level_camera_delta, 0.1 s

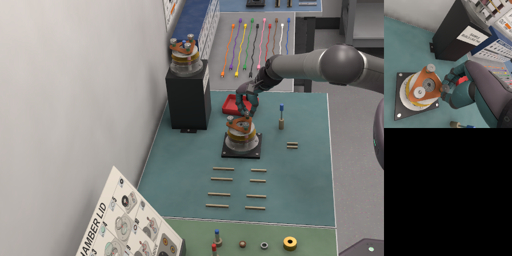R 98 1055 1482, 0 100 0, -72 0 70, 12, tips 15 32 124, 23 60 126, 7 59 125, -10 43 56, -22 42 51. Base. Camera 1180, -5 60 80, 100 8 0

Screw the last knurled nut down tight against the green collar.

R500500499500511500488t505528489i497483493m499485492r500500500l500500500 B500500500
